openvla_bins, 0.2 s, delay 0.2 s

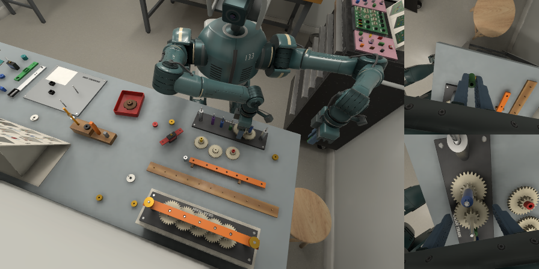R 168 -28 884, -6 50 86, -23 84 -50, 77. L 402 15 737, -5 50 86, -31 81 -49, 13. Base. Camera 785, 5 -50 -86

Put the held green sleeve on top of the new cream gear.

129 116 107 128 128 128 178 128 128 128 128 128 128 1 128 128 128
